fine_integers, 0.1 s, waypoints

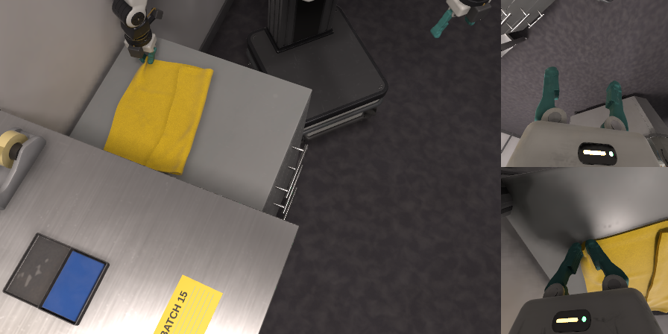R 19 -584 126, 0 0 -100, 60 80 0, 4. L 399 53 385, 0 0 -100, 0 100 0, 72. Camera 843 -607 1207, -35 14 -93, 39 92 -1
1926,-58410,12552,-10009,-29777,-20,434,39927,5283,38541,8,31403,1,7200

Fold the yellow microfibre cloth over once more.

2093,-58275,12356,-10154,-29764,-9,567,39989,5239,38510,7,31403,-9,7200
